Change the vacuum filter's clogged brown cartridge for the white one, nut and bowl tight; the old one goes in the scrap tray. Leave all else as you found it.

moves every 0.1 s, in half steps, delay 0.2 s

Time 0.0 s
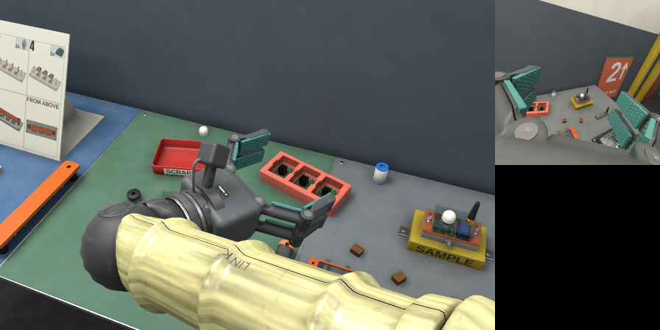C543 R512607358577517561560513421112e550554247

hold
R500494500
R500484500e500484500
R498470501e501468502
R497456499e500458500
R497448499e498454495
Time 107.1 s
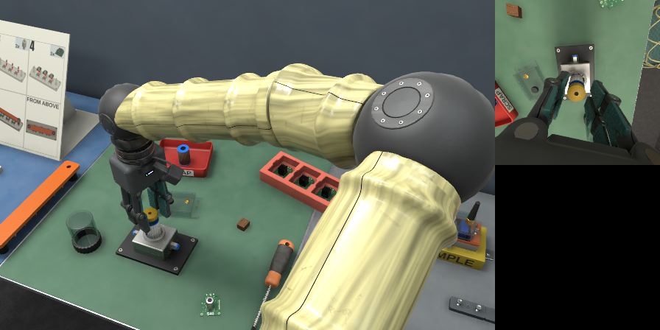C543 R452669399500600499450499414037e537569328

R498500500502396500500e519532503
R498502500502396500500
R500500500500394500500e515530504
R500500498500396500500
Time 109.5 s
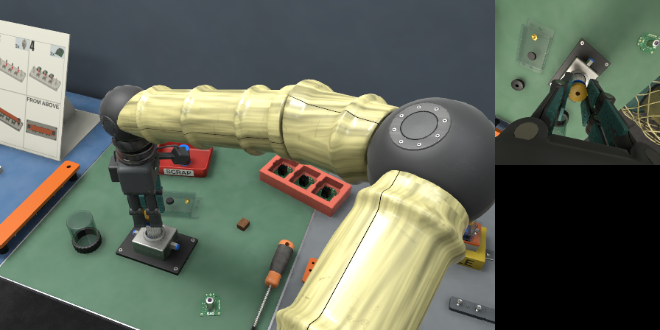C543 R451670400499600500482500402024e538570328

R501500496496606499500e477468497
R501500494496606501500
R501500494498606500500e473464496
R501500494498608498500
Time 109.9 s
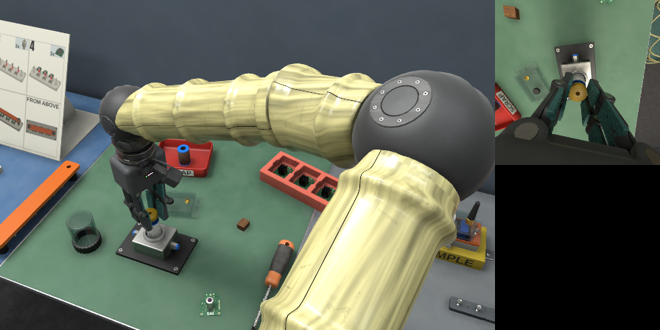C543 R451670400499600500417500444024e533563327

R501500494496608499500e467460495
R499500494496608501500
R499500494498610500500e459458494
R499500494498610498500
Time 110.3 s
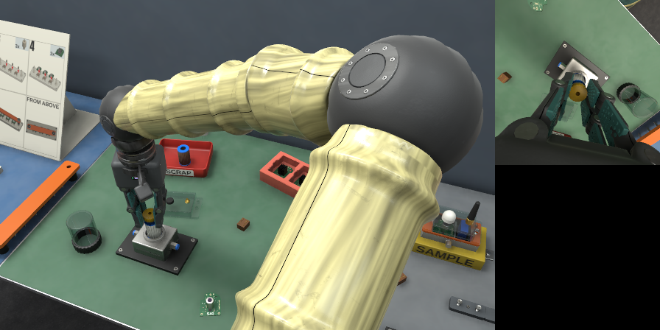C543 R452670400499600500402499522024e526554326

R499500494498612498500e449454493
R497500494498618500500
R497500494498618500500e434452493
R497500496498618498500
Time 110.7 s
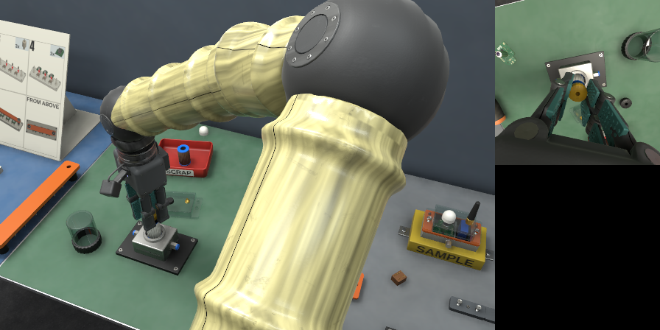C543 R452670400499600500452499588024e515544324

R497500496498588498500e443466494
R497500496498540500500
hold
R497500496498500500500
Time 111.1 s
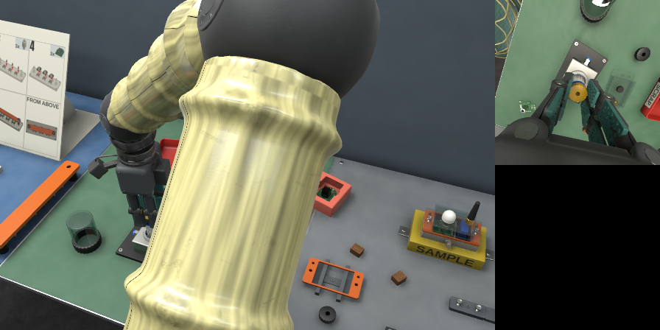C543 R452671399500600500523500597024e504537322

R498498498500500500500
hold
hold
hold
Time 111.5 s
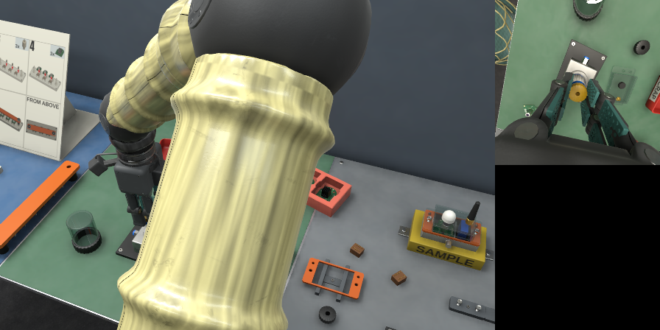C543 R452671399500600500524500597024e504537323

hold
R500500500500500500500
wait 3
R498500498498454500513
R497500496498410500500e558538510
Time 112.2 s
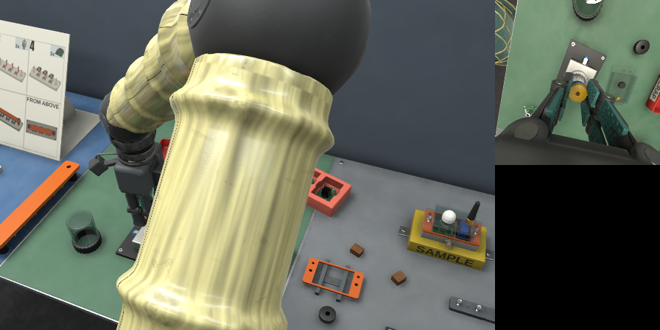C543 R452671399500600500525500597024e504537323

R500500498500392500500e570548510
R500500500500388500500
R498500500500386500500e560552509
R498500500500386500500
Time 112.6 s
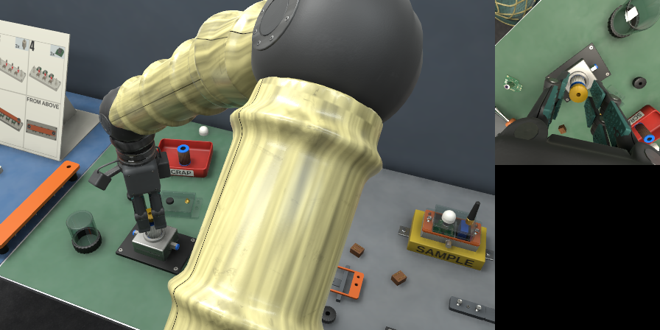C543 R452670399500600499451500587037e516545324

R502502500500388502500e551550507
R500500498500390502500e547548505
R498500498500392500500e539546506
R498500500502394500500
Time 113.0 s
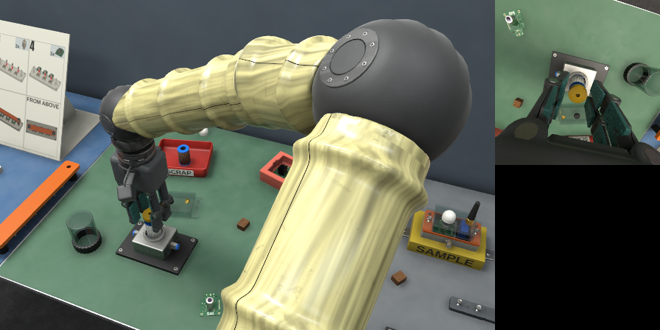C543 R452670399499600499402500521037e528556326

R500500500500394500500e531540506
R500500500500392500500
R500500500500392502500e527538504
R498500500500394502500
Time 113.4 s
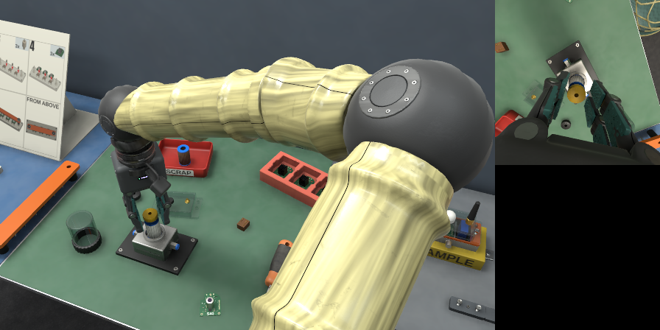C543 R452670399500600499418500443037e534565327

R498500500502398500500e519536505
R500500500502398500500
R500502498500398500500e519532503
R498500498500398502500
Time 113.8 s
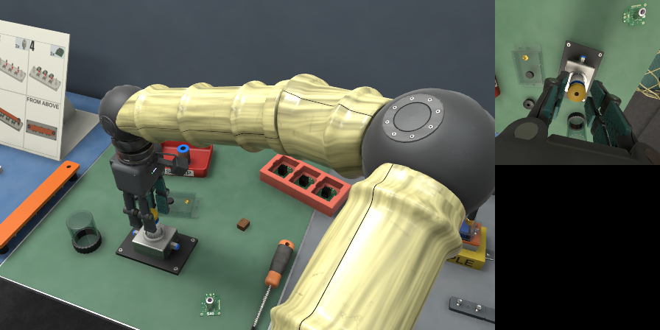C543 R452670399500600500483500402037e539572328

R500500500500398500500e516530502
R500500500500396500500
R498500500500398500500e512528502
R498500500500396502500
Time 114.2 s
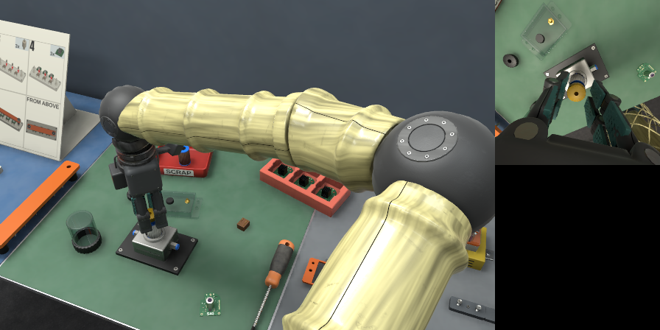C543 R452670399500600499557499418037e542578329

R500500498500398502500e510526503
R500498500502398500500
R500500500502398500500e508524503
R498500498500398500500
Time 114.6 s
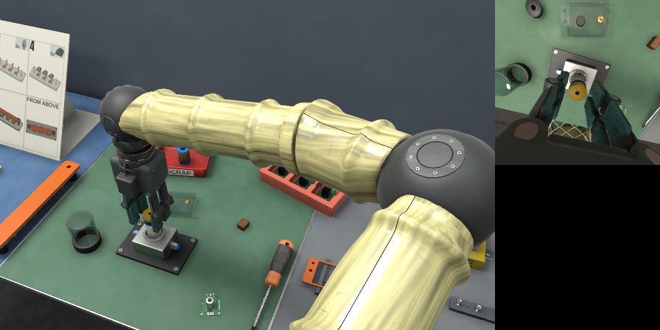C543 R452670399500600500598500482037e544584329

R500502500500424500463
R498498500500500500500e502502500
R498498498500570500500e498492498
R498500498500600500500
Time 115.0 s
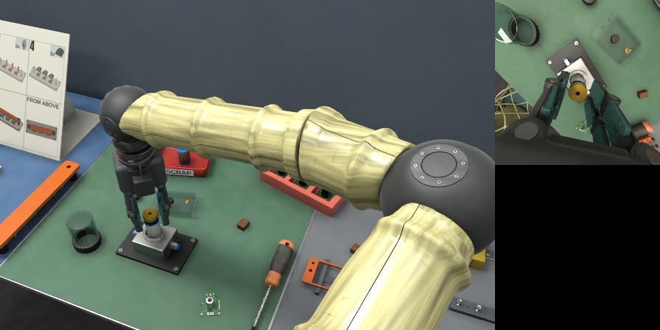C543 R452670399500600500597500525025e545586330

R498500500500604500500e493478497
R500500500498602500500
R500500500498602500500e492478497
R502500500500604498500
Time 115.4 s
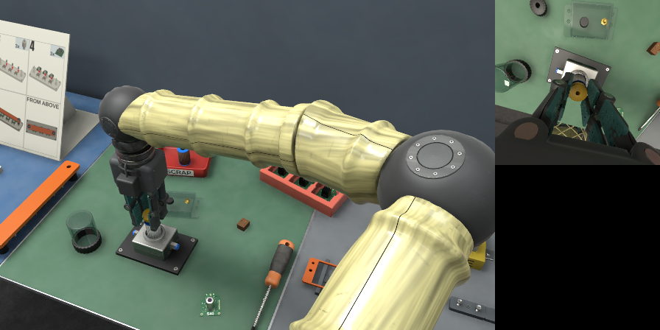C543 R451670399499600499587500451024e544582329

R502500498500604498500e490474497
R502500498498602498500
R502500498498602498500e486474498
R502500498498604498500
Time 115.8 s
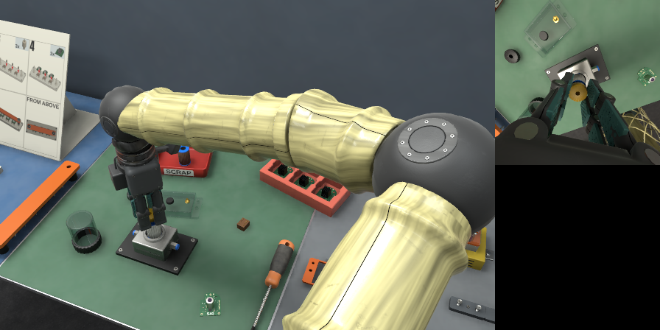C543 R451670399499600500528500404024e541576329

R501500496498604498500e484474498
R501500496498602498500
R501500496498602498500e479466497
R501500496498606498500
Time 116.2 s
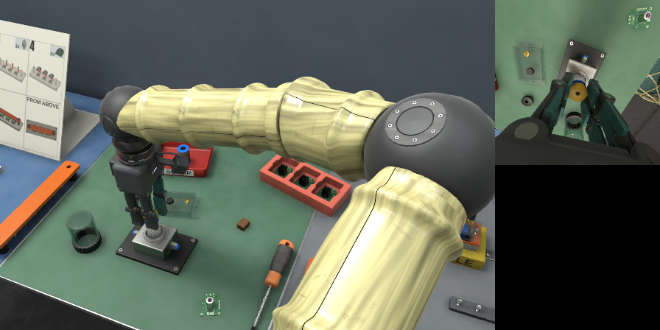C543 R451671400499600500452500412024e538570328

R501500494498608498500e475464496
R501500494496608499500
R501500494496608501500e471462496
R501500494498608500500e469462496
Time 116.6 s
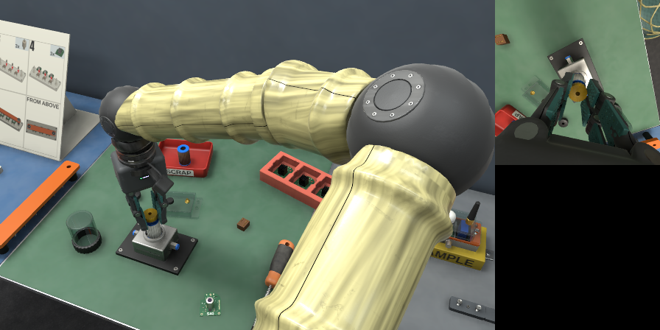C543 R452671400499600500404500474024e532562327

R499500494498608498500
R499500494498608500500e461458494
R499500494498610500500
R499500494498610500500e451456495
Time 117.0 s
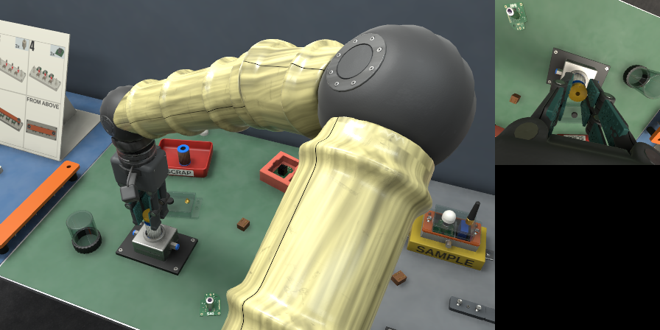C543 R452671400499600500415499553024e525553325

R497500494498612498500
R497500494498614498500e436454493
R497500496498616500500
R497500496498588500500
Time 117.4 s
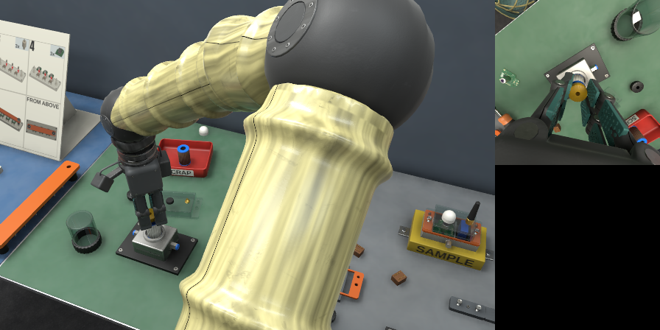C543 R452671399500600500484500599024e513543324

R497500496498538498500e474486500
R498500498498508498500
hold
hold
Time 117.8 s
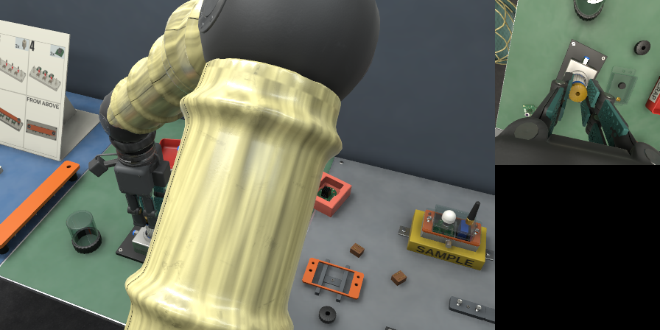C543 R452671399500600500524500597024e505538323

hold
R500500500500500500500
hold
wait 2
R498500498498454500513
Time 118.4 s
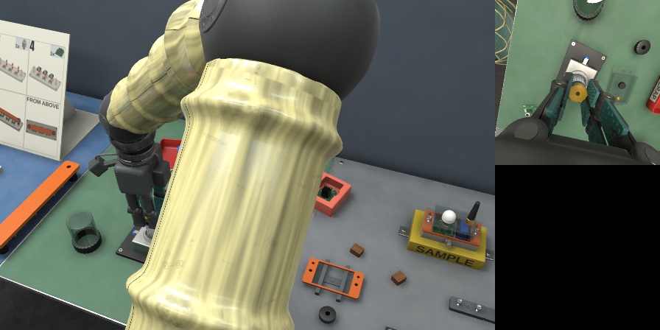C543 R452671399500600500524500597024e505538323

R498500498498408500500e560540509
R497500496500390502500
R500500498500388502500e566552509
R498500500500388500500
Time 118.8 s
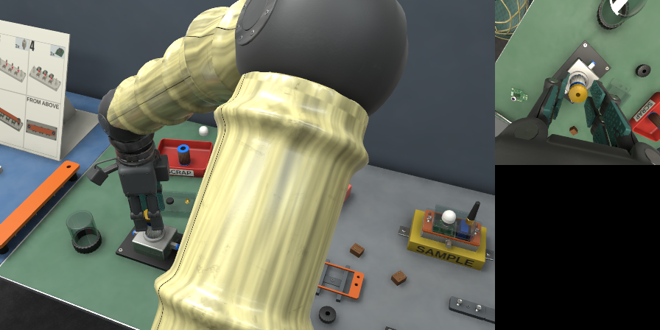C543 R452671399500600500470500595037e515544324

R500500500500388500500e554552508
R500500500500390500500
R500500500500392502500e543546506
R498500500500392502500e539546506
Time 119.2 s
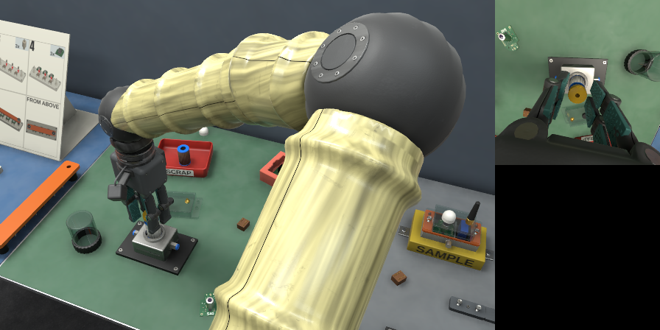C543 R452671399500600499409500540037e526555326

R500502498500392500500e535544505
R500500498502392500500
R498500500500394500500e527538504
R498500500500394500500
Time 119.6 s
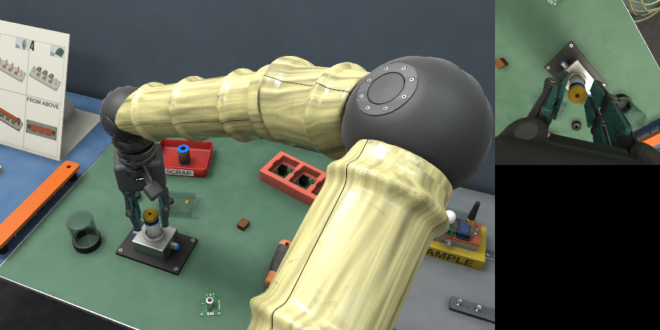C543 R452671399500600500408500461037e534564327

R500502500500394500500e523536505
R500500498500396502500
R500498500500398502500e520532501
R498500500502398500500
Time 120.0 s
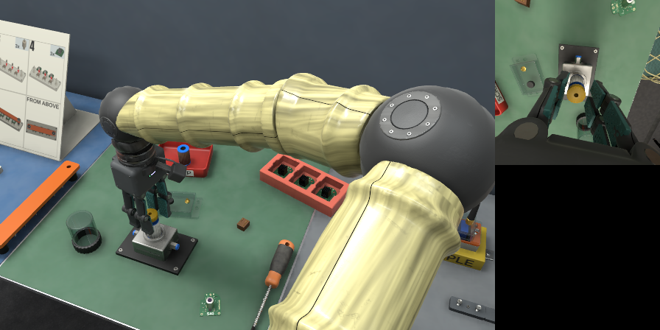C543 R452671399500600499465499407037e539572328

R498500500502396500500e515532504
R498500498500398500500
R500500500500400500500e514528502
R500500500500398500500
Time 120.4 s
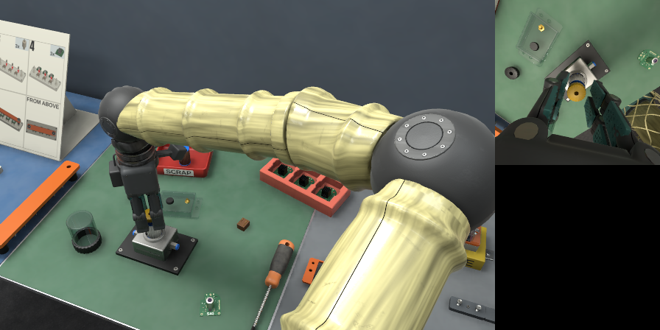C543 R451671399500600500540500408037e542578329

R498500500500398502500e510526503
R500500500500396502500
R500500500500398500500e508524503
R500500500502398500500
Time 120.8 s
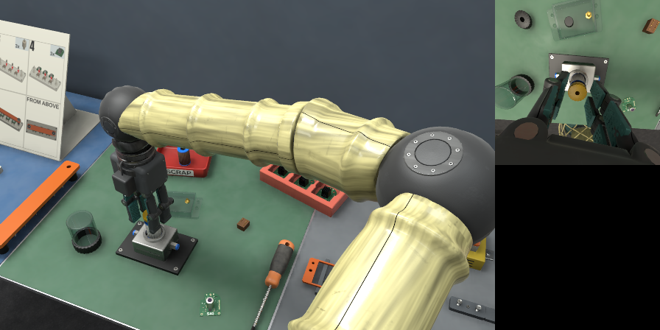C543 R452671399500600499593500463037e544583329

R498500498500398502500e510524501
R498498498500422502463
R500500500500500500500e502502500
R500502500500572498500e494488501
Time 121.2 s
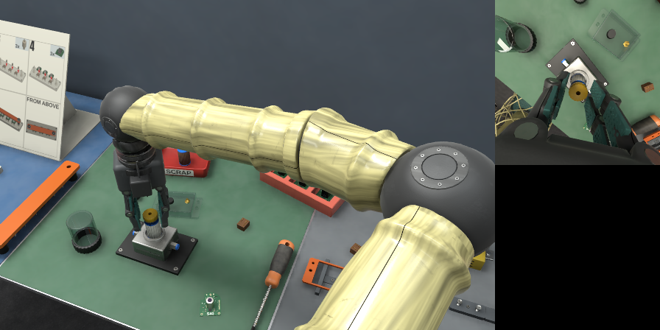C543 R451670399499600499595501532037e546588329

R498500498500600498500
R500500498500604500500e492478497
R500500498498604500500
R500500498498604498500e490478499
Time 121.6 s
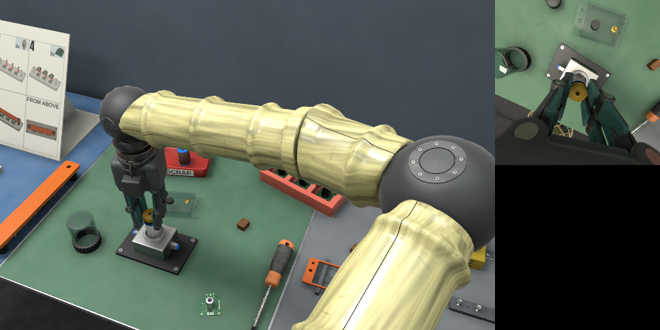C543 R451671399499600500595501469024e544584329

R500500498498604498500
R502500498498604498500e490476497
R502500498498604498500
R502500498498604498500e486472498
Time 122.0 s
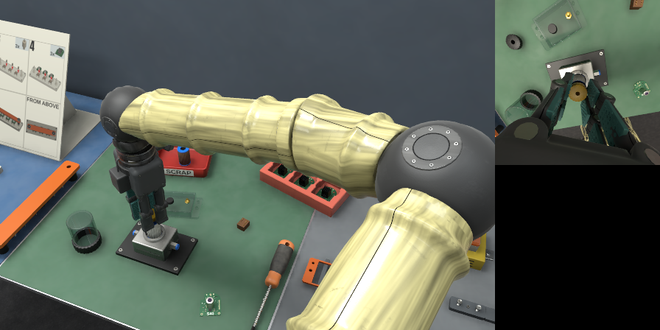C543 R451671399499600500546500411024e542579329

R501502496498604498500
R501502496498604498500e484472498
R501502496498604498500
R501502496496604499500e482470499
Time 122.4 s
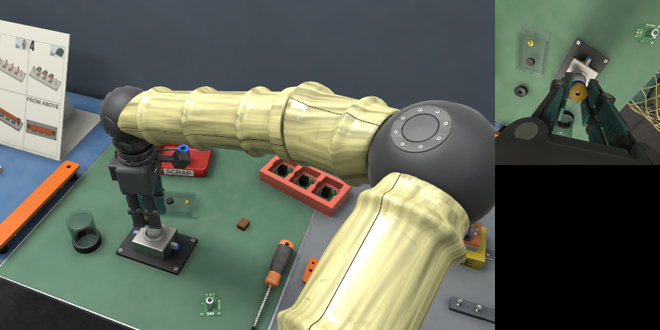C543 R451671400499600501470500404024e539573328

R501502496496606499500
R501502494498608498500e477466495
R501502494498608498500
R501502494498608500500e473464496
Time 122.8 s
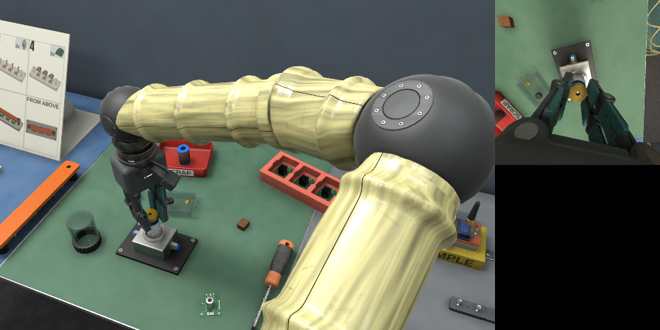C543 R451671400499600500411500455024e535565327

R501502494498610500500
R499502494498608500500e467460495
R499502494496610499500
R499502494496612501500e457456496
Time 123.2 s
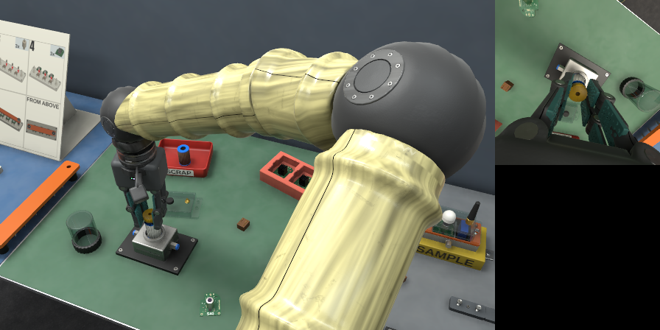C543 R452671400499600501406499534024e528557326

R499502494498614500500e455456494
R499502494498614498500e447454494
R497502494498616498500
R497502496498616498500e432450492
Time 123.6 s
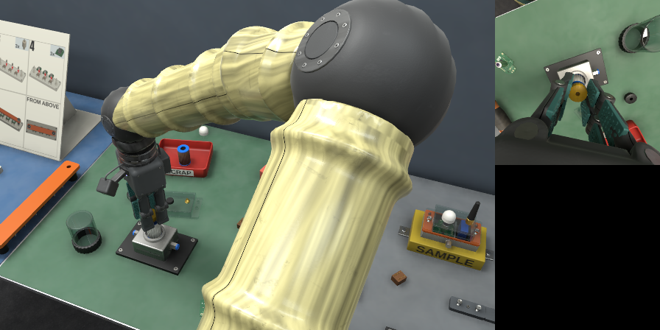C543 R452671400499600500463500593024e518547325

R497502496498588498500
R497502496498542498500
R497502496498510500500
hold
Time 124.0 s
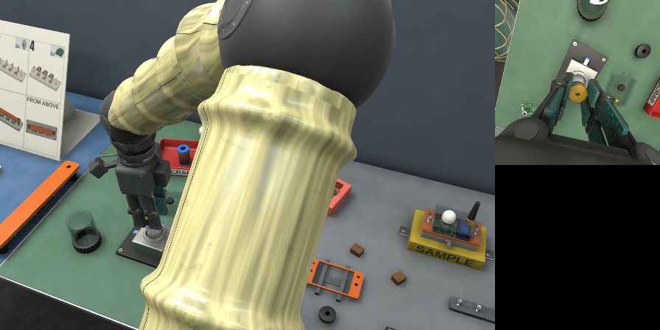C543 R452671399500600500523500597024e507539323

R500500500500500500500
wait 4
R498500498498454500513e531522506
R497500496498406500500
R497502496500390500500e564548509
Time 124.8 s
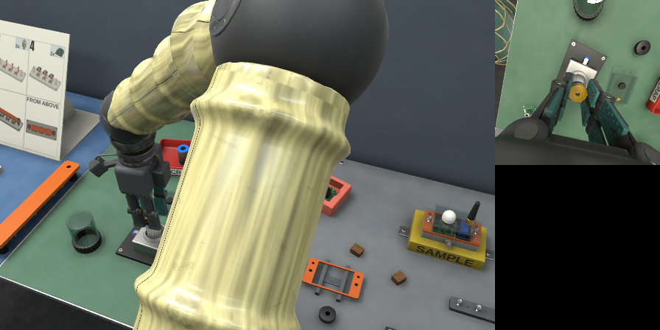C543 R452671399500600500519500598024e509541324

R500502498500390500500
R500500500500390502500e556550508
R498500502500388502500e553550506
R500500500500388500500e546550508
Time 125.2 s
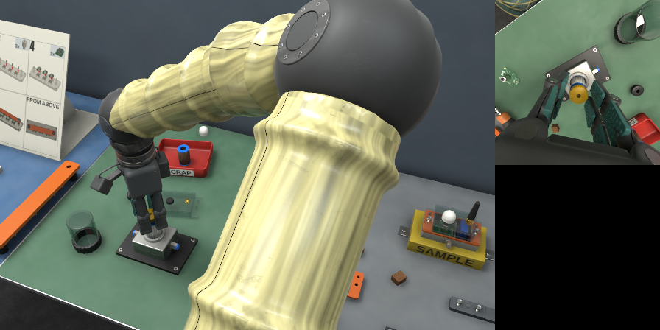C543 R452671399500600499441500581037e522551325

R500500500500390500500
R498500500500392500500e537542505
R498500498500394500500
R500500500500396502500e531540504
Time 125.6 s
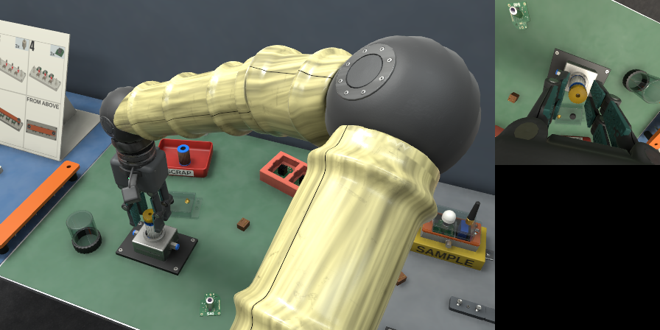C543 R452671399500600499401500510037e531561327

R498500500502396502500e529540504
R500502500502394500500
R500500498500394500500e521534505
R500500498500396500500
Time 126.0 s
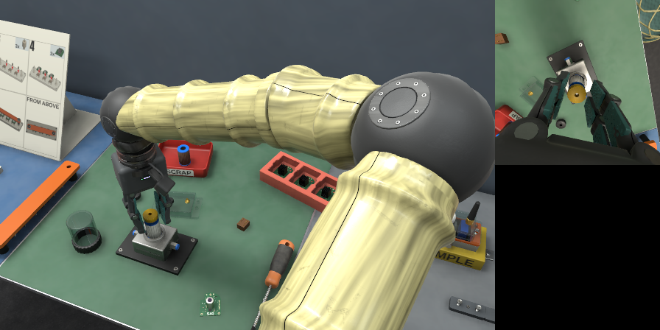C543 R452671399500600500423499436037e536568328

R500500500500396502500e519534503
R498500500500394500500
R498500500502396500500e514528502
R498498500502394502500e516532502
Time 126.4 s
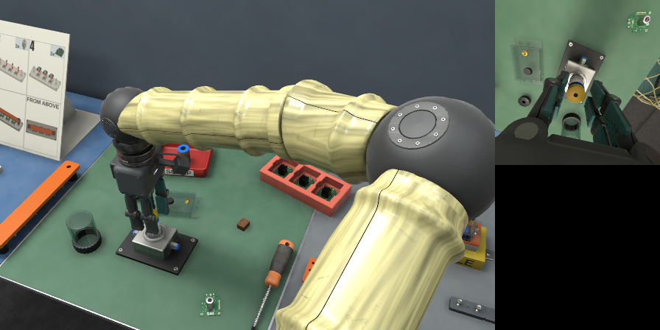C543 R452671399499600499492499400037e540575329

R500500500500394502500
R500502500500394500500e511528504
R498500500500396500500
R500500498500398500500e510526503
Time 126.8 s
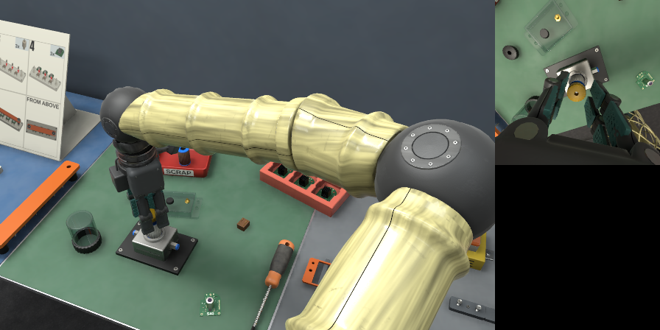C543 R452671399499600499567500425037e543582329

R500498498502398502500
R500500498500398502500e510524501
R498500500500400500500
R498500502502404500463e505520503
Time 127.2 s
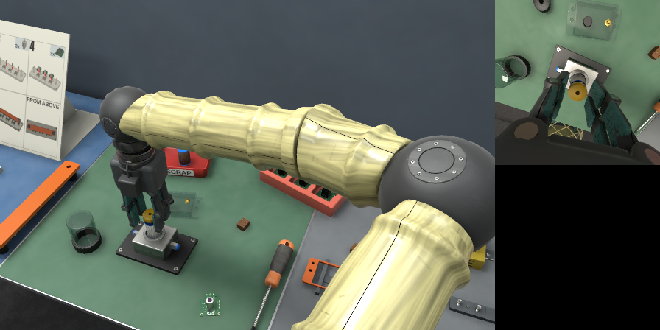C543 R452671399499600500600501494037e545587329

R498500500502438500500
R500500498500476500500
hold
hold
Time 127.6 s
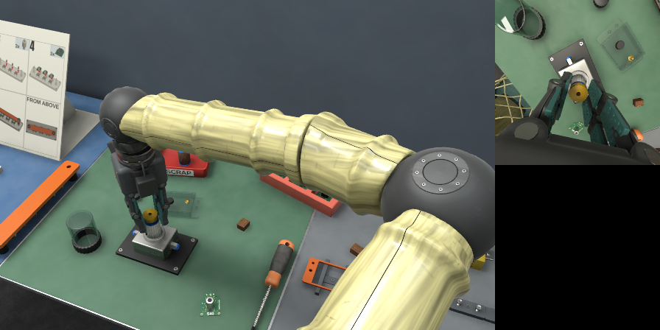C543 R452671399500600500588500548025e546589330

hold
R498500498500544500500e500494498
R498500498500586500500
R498500498498602500500e495480497
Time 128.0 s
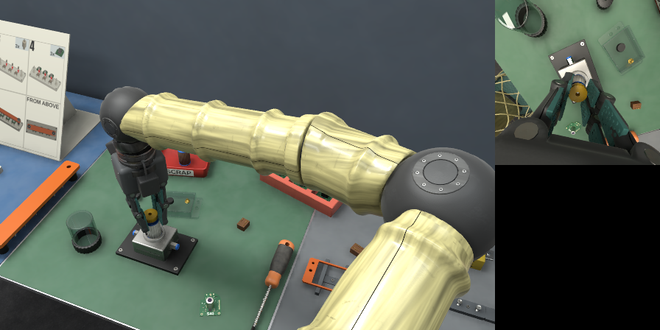C543 R452671399500600500589500545024e546589330

R500500498498606500500
R500500498498606500500e492476497
R500500498498606498500e492480499
R500500498498606498500e492480499
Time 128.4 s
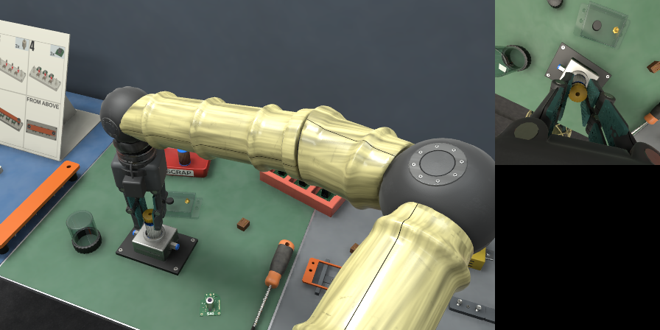C543 R451671399499600500596501471024e544584329

R500500498498608498500
R499500496498608498500e488474498
R501500496498606498500
R501500496498606498500e486472498
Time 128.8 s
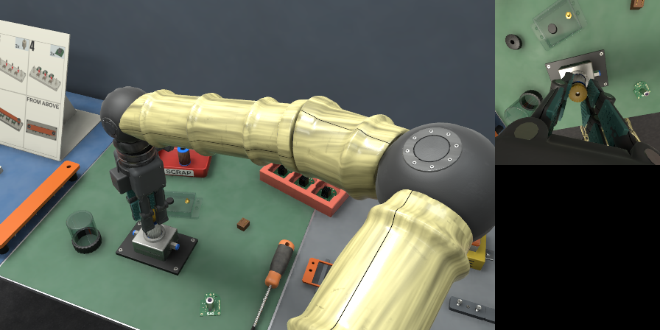C543 R451671400499600500546500411024e542579329

R501500496498606498500
R501500496498606498500e482472499
R501500496498606498500
R501500496496606501500e479468497
